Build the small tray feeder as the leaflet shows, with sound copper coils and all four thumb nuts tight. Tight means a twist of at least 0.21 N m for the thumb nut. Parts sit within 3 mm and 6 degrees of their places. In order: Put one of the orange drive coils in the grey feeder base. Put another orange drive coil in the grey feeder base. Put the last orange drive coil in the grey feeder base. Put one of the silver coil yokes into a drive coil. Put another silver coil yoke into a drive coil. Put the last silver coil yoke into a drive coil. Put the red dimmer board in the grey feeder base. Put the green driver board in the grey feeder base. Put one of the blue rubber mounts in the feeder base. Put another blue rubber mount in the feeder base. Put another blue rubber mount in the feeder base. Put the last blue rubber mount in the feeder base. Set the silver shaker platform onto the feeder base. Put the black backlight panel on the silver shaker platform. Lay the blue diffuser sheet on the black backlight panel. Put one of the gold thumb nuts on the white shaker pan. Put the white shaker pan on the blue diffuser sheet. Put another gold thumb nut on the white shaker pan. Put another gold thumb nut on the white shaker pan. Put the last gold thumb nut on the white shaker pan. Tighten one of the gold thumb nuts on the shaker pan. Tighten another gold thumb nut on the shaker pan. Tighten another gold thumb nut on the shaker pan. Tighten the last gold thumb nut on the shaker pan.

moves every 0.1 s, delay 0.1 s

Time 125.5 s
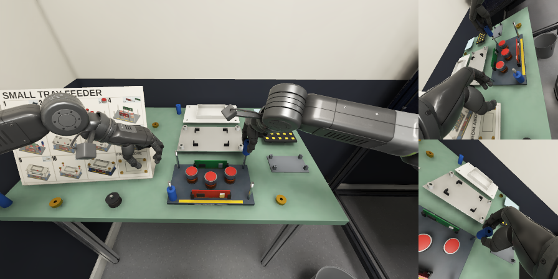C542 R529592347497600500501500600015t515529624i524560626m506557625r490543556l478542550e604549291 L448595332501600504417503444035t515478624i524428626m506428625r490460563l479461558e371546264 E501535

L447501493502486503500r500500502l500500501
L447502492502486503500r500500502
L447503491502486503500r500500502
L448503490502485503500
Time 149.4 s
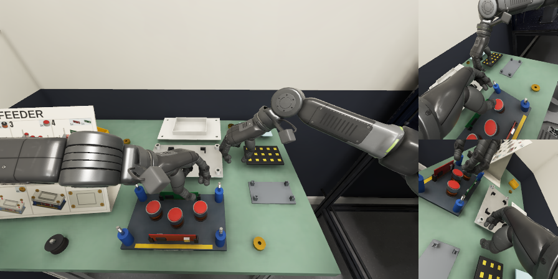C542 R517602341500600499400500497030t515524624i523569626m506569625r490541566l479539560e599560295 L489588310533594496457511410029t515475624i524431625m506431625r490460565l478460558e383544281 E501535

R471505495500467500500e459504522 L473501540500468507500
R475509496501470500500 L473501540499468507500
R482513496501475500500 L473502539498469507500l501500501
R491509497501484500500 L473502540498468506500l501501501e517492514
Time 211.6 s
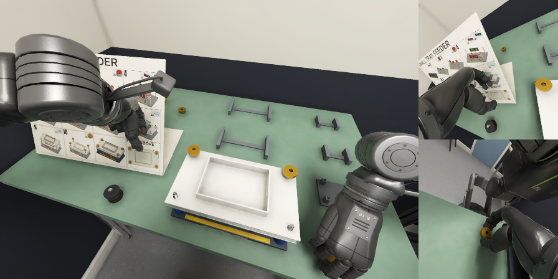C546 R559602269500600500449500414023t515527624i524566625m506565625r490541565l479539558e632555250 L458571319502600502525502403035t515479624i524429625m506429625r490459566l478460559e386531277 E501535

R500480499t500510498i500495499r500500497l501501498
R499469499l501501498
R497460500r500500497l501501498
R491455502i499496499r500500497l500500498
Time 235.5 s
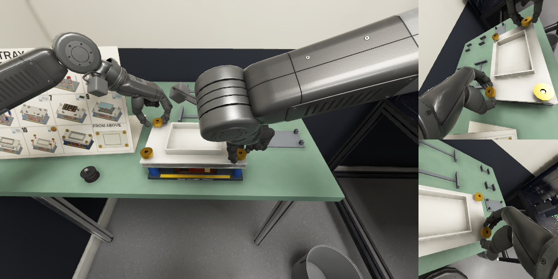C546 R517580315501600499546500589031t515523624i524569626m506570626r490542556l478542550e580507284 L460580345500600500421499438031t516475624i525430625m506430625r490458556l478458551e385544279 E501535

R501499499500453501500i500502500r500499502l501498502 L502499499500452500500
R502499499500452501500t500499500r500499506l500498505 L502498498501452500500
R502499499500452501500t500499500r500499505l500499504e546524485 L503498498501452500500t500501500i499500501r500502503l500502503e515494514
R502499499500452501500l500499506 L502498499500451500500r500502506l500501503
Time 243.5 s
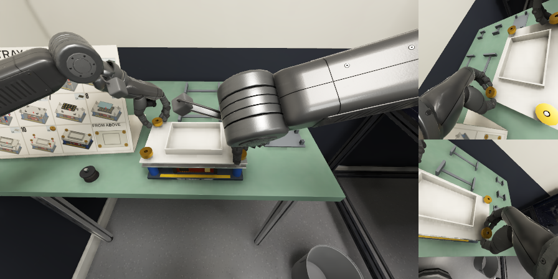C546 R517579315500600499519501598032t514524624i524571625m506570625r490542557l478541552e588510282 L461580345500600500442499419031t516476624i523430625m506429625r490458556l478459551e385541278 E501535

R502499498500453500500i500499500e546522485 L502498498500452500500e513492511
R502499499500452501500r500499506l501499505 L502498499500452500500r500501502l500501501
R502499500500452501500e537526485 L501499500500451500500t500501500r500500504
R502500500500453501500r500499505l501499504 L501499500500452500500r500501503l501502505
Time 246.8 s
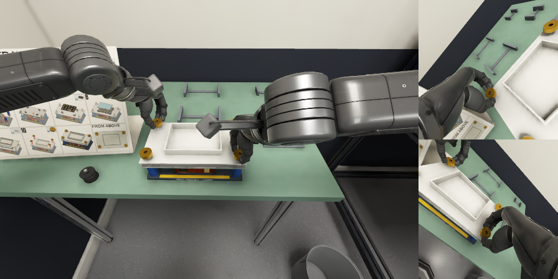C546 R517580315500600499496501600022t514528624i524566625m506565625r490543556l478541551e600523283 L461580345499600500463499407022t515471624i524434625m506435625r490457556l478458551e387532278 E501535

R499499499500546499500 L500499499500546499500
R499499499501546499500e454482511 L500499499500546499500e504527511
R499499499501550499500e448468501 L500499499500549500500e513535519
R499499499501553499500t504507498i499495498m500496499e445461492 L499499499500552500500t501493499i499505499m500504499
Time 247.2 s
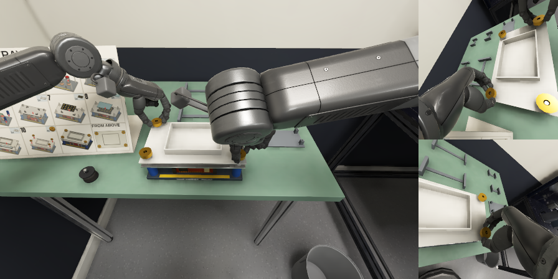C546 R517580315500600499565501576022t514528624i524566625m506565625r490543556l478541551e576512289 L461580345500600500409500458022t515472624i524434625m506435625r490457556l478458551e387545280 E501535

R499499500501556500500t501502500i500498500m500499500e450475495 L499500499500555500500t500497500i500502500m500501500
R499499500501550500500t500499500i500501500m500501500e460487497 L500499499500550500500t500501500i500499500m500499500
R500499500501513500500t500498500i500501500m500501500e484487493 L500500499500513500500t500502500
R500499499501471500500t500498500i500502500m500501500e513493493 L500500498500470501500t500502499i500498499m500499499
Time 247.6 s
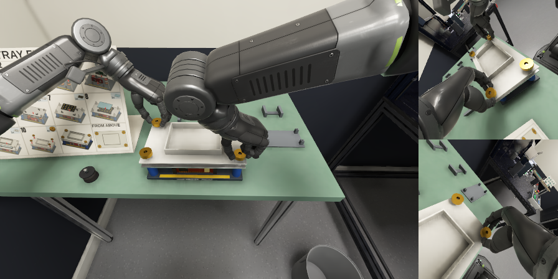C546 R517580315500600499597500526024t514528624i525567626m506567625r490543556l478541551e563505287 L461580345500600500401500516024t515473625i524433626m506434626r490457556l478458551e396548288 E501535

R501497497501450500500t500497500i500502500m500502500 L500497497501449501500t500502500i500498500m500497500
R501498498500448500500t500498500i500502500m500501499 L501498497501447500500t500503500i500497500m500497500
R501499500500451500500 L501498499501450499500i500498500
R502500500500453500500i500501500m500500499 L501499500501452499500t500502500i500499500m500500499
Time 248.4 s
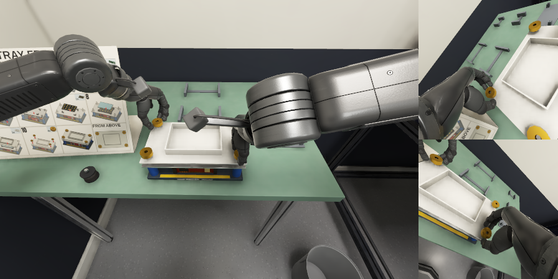C546 R517580315501600499487501599030t514525624i525570625m506569625r490543556l478541551e596511279 L461580345500600499471499404032t514476624i525429625m506430625r490459558l478459552e387541280 E501535

R502499500500453500500t501499501i499500500r500498506l500498505 L502498500501453500500r500501504
R501499500500454501500i499500500r500498504l500499504e531526489 L501498499500454500500r500500503l500500502e530487522
R501499500500456501500r500499506l500499506 L501499499499455501500r500500502l500500503e533484521
R501499499499458501500t501499500r500499505 L501499499499457501500r500500502
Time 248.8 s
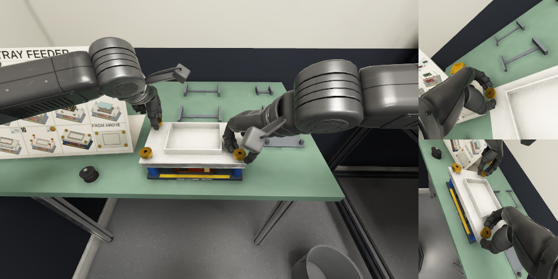C546 R517580315501600500429501571032t514524625i524570625m506570625r490541561l478539556e609521274 L461580345501600500536500407032t514476624i524429625m506430625r490460562l478461556e397536288 E501535

R500499500499458501500t501506500i500495500m500495500r500499505e509538509 L501499499500457501500t501496500i500505500m500504500r500500504l500500504e537481517
R499500500500456501500e503552518 L501500499499455500500e541473514
R500500500500457501500t500505500i500495500m500494500e494552522 L500498499500457501500t501496500i500505500e541466509
R500499499500471501500t500501500i500499500m500499500 L500498499500472501500t500499500i500505500m500504500
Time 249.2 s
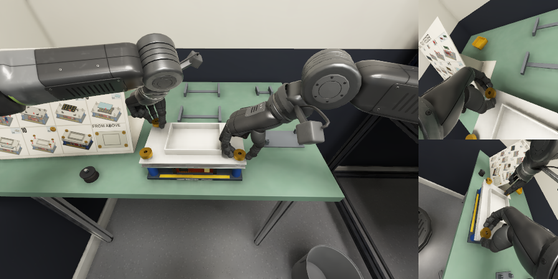C546 R517580315500600500403500525025t516527625i524567626m506566626r490540566l478539559e611534278 L461580345501600500579499439026t515474624i524433625m506433625r490460566l478461560e409530292 E501535

R500499498500488500500t500505498i500497499m500498499r500500499 L499498499500489500500i500501500m500500501
Rt500510497i499495498m500496498r500500497l501501498 Lt500495499i500502499m500502499r500500499l501500499
Rt500508498m500496498 L500499498500500500500t501490497i499503498m500504498r500500497l501500497
Rm500496498r500500497l501501497 L500499498t501490498
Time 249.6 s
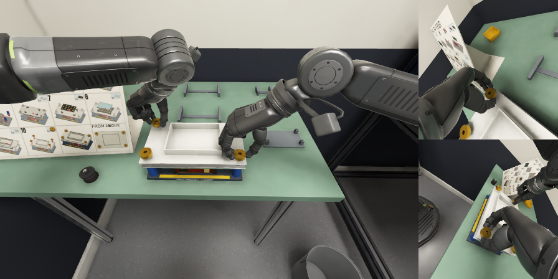C546 R517580315500600500400500507023t515528624i524566625m506566625r490540564l479539558e610542281 L461580345500600500588500453023t515472624i524434625m506434625r490460565l479461559e415525293 E501535

Rt501509498m500495498r500500497 Lt500493498i499504499r500500497
R500498499500510500500t500507499m500496499l500500498 L499498499500510500500t500494499r500500497l501500497e495491494
R500499499500527499500r500500497l500500498e507485490 L499498499500528500500e482486486
R500499498500541499500l500500498 L499498498500541500500r500500497
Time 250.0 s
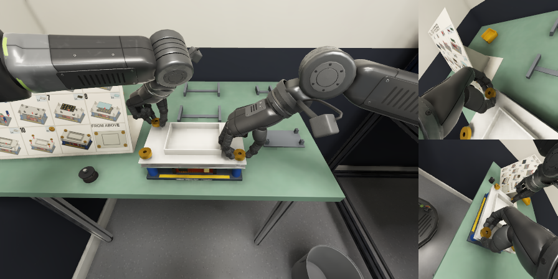C546 R517580315501600499403501524023t515529624i524566625m506567625r490540561l479540555e611539279 L461580345500600500579500438023t515472624i523435625m506434625r490460561l479461555e412521290 E501535

R499499499501545500500t501507498m500495498r500501497l500501498 L499499498500545500500r500500497l500500498
R499499499501546500500t502508498m500494498l500501498 L499499499500545499500t499492498l500500498
R499499499500545500500t503510497i499495499m500493497r500501498l500501498e487474503 L499499499500545499500t498490498i500505499m500504499r500499498l500500498
R499499499500546500500l500501498e477470508 L499499499500546500500i500506499m500505499r500499498l500499498
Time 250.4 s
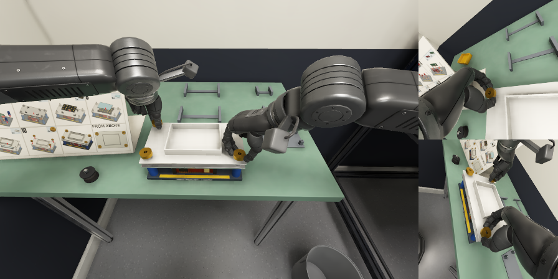C546 R517580315500600499437501577022t515529624i524566625m506566625r490541558l478541552e609530278 L461580345500600499527499404023t516472624i524435625m506434625r490460558l479461553e397525284 E501535

R499499499501547500500m500494498r499501499 L499499499501547500500
R499499499501547500500 L499499499500547499500t499490497r499499499
R499499499500547500500e458477518 L499499499500547499500m499506498l500499499
R499499499500546499500r500501499 L499499499500546499500
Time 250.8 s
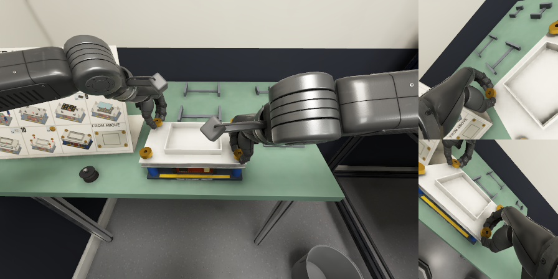C546 R517580315500600500490500599022t515529624i524566625m506566625r490542557l478542551e601522282 L461580345499600499469499405022t515471624i524435625m507434625r490459557l479460552e388531278 E501535

R499499499500546499500 L499499499500546499500r500498499l500499499
R499499499500546499500e454486514 L499499500500546499500
R499499499499548499500e452481508 L500499500500548499500e509534516
R499499499499551499500r500501499e450475501 L500499500500551500500
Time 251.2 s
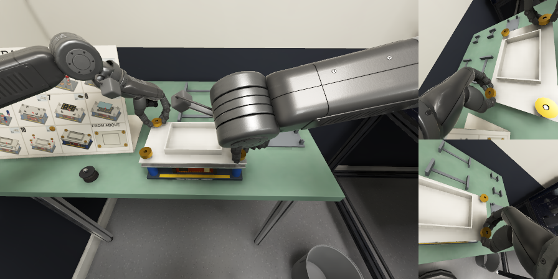C546 R517580315500600500560500580022t515529624i524566625m506566625r490542556l478542551e578512288 L461580345499600500413499451022t515471624i524435625m506434625r490457556l478458551e386542279 E501535

R499499499500555500500t501505499i500498500m500497499e451478498 L499499500500554499500t500495499i499503499m500503499
R500499499500556500500t500499500i500500499m500499500r500499500e456487499 L500499500500557500500t499500500i500499500m500499500
R500498499500529500500i500501500m500501500r500499500e474489495 L500499499499529500500t500501500i500499500m500499500e523509518
R500499499499485500500t500498500i500502500m500502500 L501499499499485500500t499502500i500499500m500499500
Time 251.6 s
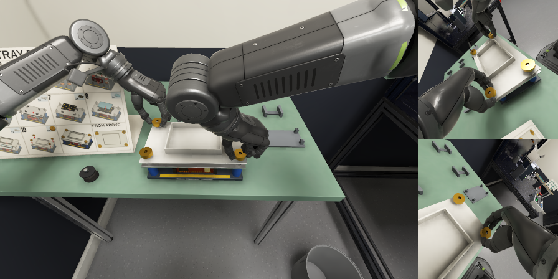C546 R517580315500600500596500527025t515527624i524566625m506567626r490542556l478542551e562505286 L461580345500600500401500514025t516473624i524433626m506433625r490457556l478458551e397548289 E501535

R500499497499455500500t500498500i500503500m500502499e525493491 L500499498500455500500t499502500i500498500m500498500e471497477
R501498497500448500500t500497500m500503500 L501498497500448500500t500503500i500497500m500497500
R501498498500449500500m500502500 L501498498500449499500t500503500
R501500499499452500500r500499502l500499501 L502499499500451499500m500498500
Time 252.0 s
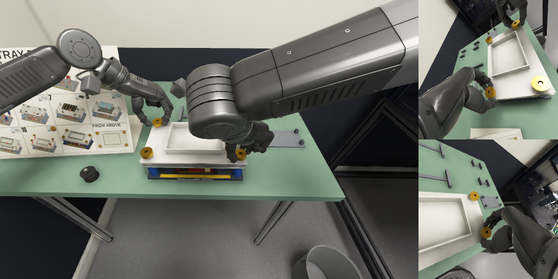C546 R517580315501600500559500581030t514525624i524569625m506570625r490542556l478542551e575503284 L461580345500600500413500450030t515475624i525430626m506430625r490457556l478458551e386545280 E501535

R501500500499453501500 L502499500500452500500m500500499r500501502l500501501
R502499499500453501500r500500503l500499501 L502499499500453500500t500501500i499500500m500501500r500500504l501502505
R502499499500453501500t500499500i500501501r500499503l501499505 L502499498500452500500m500501500r500501504l500501504
R502499499500453501500r500501505l500500504e546525486 L501498499500452500500r500502506l501502504e516492514
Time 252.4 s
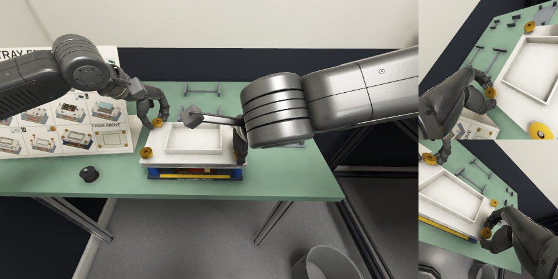C546 R517580315501600499494501600031t515524624i524570625m506570625r490541559l478540553e595511280 L461580345500600499465500406032t515476624i524429626m506430625r490458560l479460554e386540279 E501535

R501499500500453501500r500499506l501499503 L501498500500453500500r500502505l500501504
R501499499500454501500l500500502 L501499500500453500500r500500503l501501504
R501499500500456501500r500499503 L501500499500455501500r500500502e532484521
R501499500500458501500r500500502l500500502 L501499499500457501500r500500502
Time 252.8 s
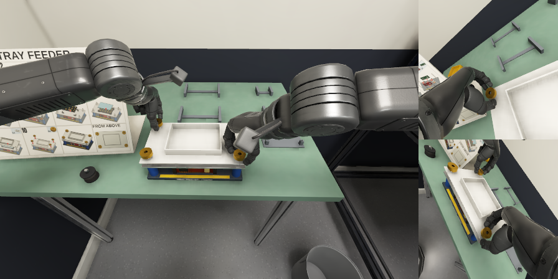C546 R517580315501600500434501575032t514523624i524570626m506570625r490540565l478540557e608522275 L461580345501600500530500405032t515476624i524429626m506430625r490459564l479461559e396536287 E501535

R500499500500458501500t501503500i500495500m500497500l501499503e511530504 L501498499500457501500t500497500i500505500m501503500l500500501e537487520
R500499500500456500500t501505500i500494500m500495500e505543513 L501499498499456500500t500496500i500506500m501505500e539482517
R500499500499455500500i500494500m500495500e498551520 L501499499499455500500t500496500i500507499m500505500e542474511
R501499499499465501500t500504500i500496499m500495500e492540518 L500498499499465501500t500496500i500502499m500505500e534476507
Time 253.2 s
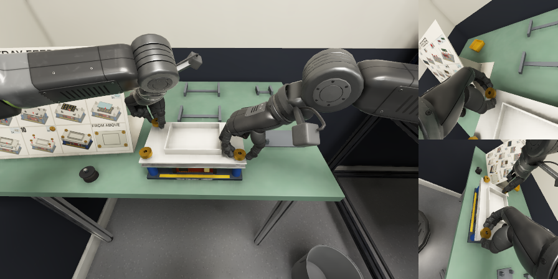C546 R517580315501600500403501523025t516526624i524566626m506566625r490540566l479539560e611538279 L461580345501600501580500440025t515473624i524434626m507433626r490459566l479461559e411528293 E501535

R500499499500482501500t499501499m500499499 L500498498499482501500t500499500m500500499
Rt499506499i499495499m500498499r500500498l500501498 Lt500497499i499503499m500503498
Rt500509498i499492498m500497498r500500497l501500497 Lt501493498i499506499m499505498r500500497l501499498
Rt501508498i499494498 Lt501490498i499507499m499507498
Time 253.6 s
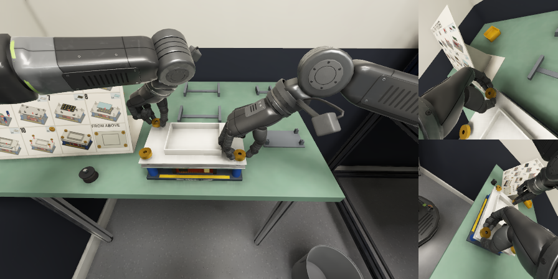C546 R517580315500600500400500507023t515527624i524565626m506565625r490540565l479539558e610542281 L461580345500600500588500453024t515472624i524434625m506433625r490459565l479461559e415525293 E501535

Ri499494498m500497499r500500497l501500497 Li499508498r500500497l501500497
Rr500500497 L500499498t500491498r500500497l501500497
R500499498500511500500l500500498 L500499498500512500500r500500497e493491493
R500499498500529499500t501507499r500500497l500500498e507484490 L500499498500530500500r500500497l500500498e480487486
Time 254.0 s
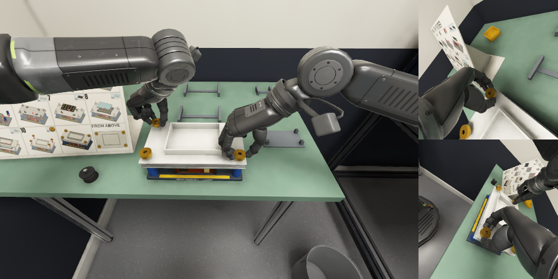C546 R517580315500600500400500508023t515528624i524565625m506565625r490540562l479539555e609542281 L461580345500600500588500452022t516472624i524435625m506434625r490459562l479461556e415525293 E501535

R500499498500542499500 L500499498500542500500r500500497l500500498
R500499498500545500500t502508499i499493499r500500497l500501498 L499499498500545499500t500492498i499506499m501504499l500500498
R500499499501546500500t503509498m500496499r500501498l500501498 L499499498500546499500t499491497m501505498r500499497l500499498
R499499499501546500500t504511497i499492498m500495498e485471503 L500499498500547500500l500499498
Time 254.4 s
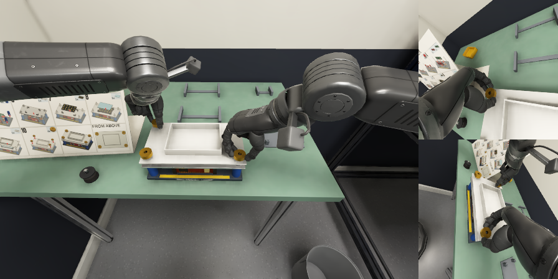C546 R517580315500600499426501567022t514528624i524565626m506566625r491540558l479540553e611533277 L461580345500600500541500409022t516471624i525435626m506434625r490459558l479460553e400524286 E501535

R499499498501547500500r499501498l500501499 L500499499500547500500i498507498
R499499498500547500500l500501499 L499499498500547499500r499499499l500499499
R499499499500547499500m499495499r499501499e462474518 L499499498501547499500e474517483
R499499499500547499500 L499499498501547499500
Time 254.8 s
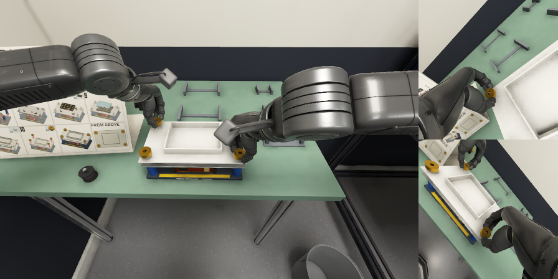C546 R517580315500600499483501599022t514528624i524565626m506565625r490541557l478541551e600521281 L461580344500600499476499403022t516471624i524435626m507434625r490458557l478459551e388531278 E501535

R499499499501546499500 L499499499500547500500r500499499l500499499
R499499499500546499500t504511498m500496499r500502499e454485517 L499499499500546500500
R499499499500546499500 L499499499500546499500e501526508
R499499499500548499500e451480507 L499499499500549499500e509537516
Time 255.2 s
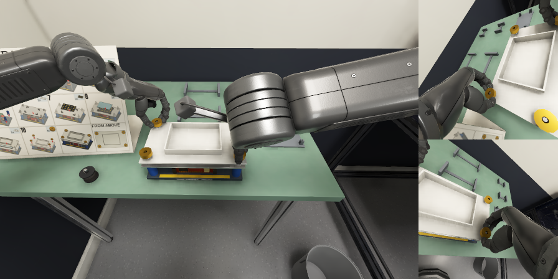C546 R517580315500600500547501588022t514528624i524565626m506564625r490543556l478541551e582515288 L461580345499600500422499438022t516471624i524435626m507434625r490457556l478458551e385539278 E501535

R499499499500551499500t504510497e448472499 L499499500500552499500t499492498
R499499499500555499500t502504499i499497499m500498499e451478498 L499499500500555499500t500497499i500503499m500502499
R499499500500556499500t500499500i500501500m500501500e455485498 L499499500500555500500t500501500i500499500m500499500
R499499500500525500500 L500499499500524500500m500499500
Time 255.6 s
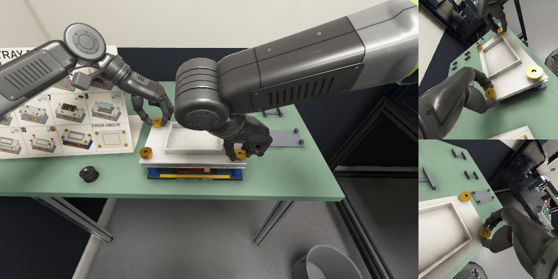C546 R517580315500600500595500532023t514527624i524566626m506565625r490543556l478541551e564506288 L461580345500600500400500509024t516472623i524434626m507432625r490457556l478458551e396547288 E501535

R500499499500481500500t500498500i500501500m500502500e506493494 L500499499500481500500t500502500i499499500m500499500
R501499497500454500500t500498500i500502500m500502500 L499499498500453501500t499502500i500498500m500498500
R500498497500448500500t500496500i500504500m500503500 L500498498500447500500t500502500i500498500m500498500
R500499499500450501500t500497500m500503500 L501498499501449500500
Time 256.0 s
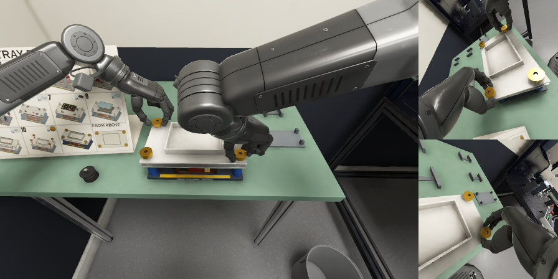C546 R517580315501600500571500571029t514525624i524569626m506569626r490543556l478541551e572504285 L461580345499600499407499464029t516474624i524431626m507430625r490457556l478458551e388546282 E501535

R501500500500452501500 L502499499501452500500
R502499500500453500500i500502500r500499502l500499502 L502499499501453500500
R502499499500453500500t501500500i500501500r500497503l500499503 L502499499501452499500
R502499499500453500500r500498506e548521486 L502498499500452499500e510495508
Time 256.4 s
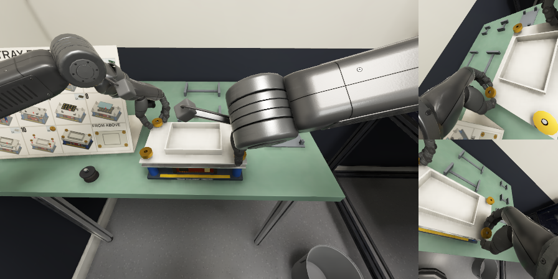C546 R517580315501600500510500600033t514523624i524571626m506571625r490542558l478540553e590510281 L461580345500600500450500413030t516475624i524430626m507429625r490457556l478458551e385541278 E501535

R502499499500452501500i500499500r500499504l501499505 L502498499500452500500t500501501i500499500r500502503l500501501
R502499499500453501500 L502499499500453500500t499502501r500502506l501502505
R502500499500454501500r500500502l500500503e531525487 L501499499500453500500r500501505l500502504
R501499500500456501500r500500502l500500502 L501499499500455501500r500500503l501501506e533482521
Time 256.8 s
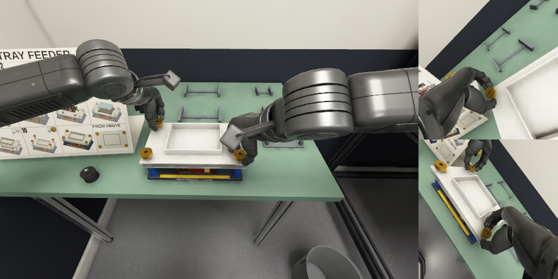C546 R517580315501600500445500583033t515523624i524570626m506571625r490541562l479539557e607520276 L461580345501600500515500401032t515476624i524429626m507429625r490459561l478460554e393539285 E501535

R500499500499457501500r500500502l500500502 L501499499500456501500r500499504
R500498500499458501500t500504500i499495500m500496500r500500503e510533506 L501498499500457501500t500495500i500506500m500504500r500501505l501501504e538483519
R500499500500457500500t500505500i499493500m500495500e504547515 L501500499499456500500t500494500i500507500m500505500e541477516
R501500500500455500500m500495500e496553521 L501499500499455500500i500507500m500505500e543469511
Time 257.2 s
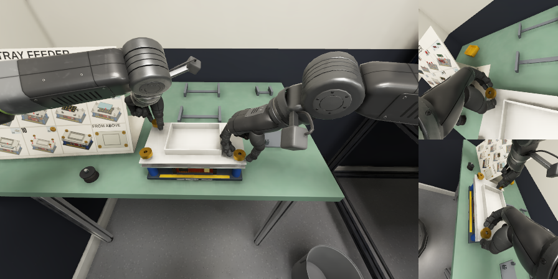C546 R517580315501600500407501536027t515526624i524567626m506568625r490541565l478539559e611533277 L461580345501600501571500429026t515473625i524433626m507432625r490460565l479461559e407530292 E501535

R500500499500467501500t500504500i500496500m500495500 L500498499499467500500t500498500i499502499m500505500e533476506
R500500499500484501500t500499500m500499500e495518508 L500498498500484501500t501496499i499504499m500502499
Rt500504499i500494498m500498499 Lt503491497i499505498m499503498r500499498l500499498
Rt501508498i499492497m500497498r500500497l501500498 L500498498500500500500t503490497r500500497l501500497
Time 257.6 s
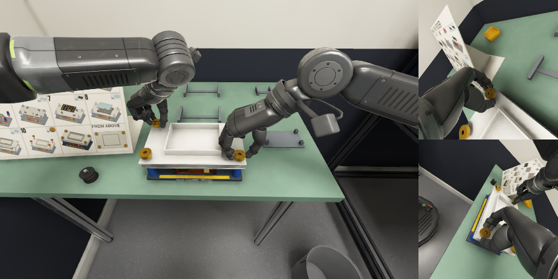C546 R517580315500600500400500507024t515526624i524566626m506565626r490541566l478539559e610543281 L461580345500600501589501454023t514472625i524435626m507434625r490460566l479461559e416524293 E501535

Rt501512497i499491497m500495498 L500498499t502490498i499507499m500503499l501500497
R500499498500505499500r500500497l501500497 L500498499500506500500r500500497l501500497e497496497
R500498498500522499500t501510498r500500497e506486492 L500498499500522500500r500500497e486488489
R500499498500538500500l501500498 L499498499500538500500i499507498l500500498
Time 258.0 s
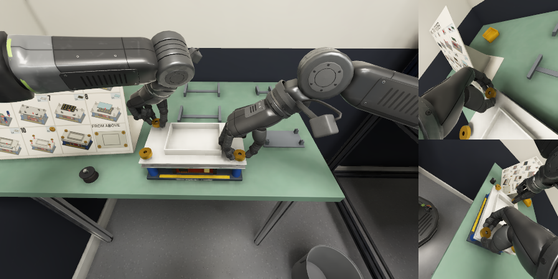C546 R517580315501600500402501519022t514528624i525565626m506565625r490540562l479540556e610541280 L461580345500600500582500443022t515472625i524435626m506435625r490460562l479461555e413522291 E501535

R500498498500545500500r500500497l500500498 L499498498500545499500r500500497l500500498
R500499498500546500500t503510497r500500497l500500498e498476495 L500499499500545499500
R500499498500546500500 L500499499500545500500t500490497m500503499r500499497l500499498
R500499498501547500500t504509498i498492498r500501497l500501498e481470506 L500498498500547500500t500491497m500502499
